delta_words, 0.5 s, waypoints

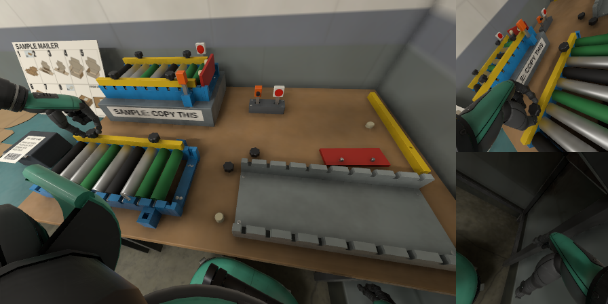R 326 646 -60, 0 100 0, 40 0 92, 96, tips 15 -12 123, 21 106 124, 4 106 125, -13 107 122, -28 104 102. L -424 304 348, 0 100 0, -70 0 -71, 10, tips 7 -29 125, 25 -64 125, 7 -44 74, -10 -42 66, -21 -40 60. Base. Head 24 42. Camera 1249, -5 77 63, 100 7 0

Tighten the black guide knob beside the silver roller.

R right 0t500500500i500500500m500500500r500500500 L away 1 tipaway 0 close 3t489498499i510501500m500500500r500500499l500500500 B500500500 E499500
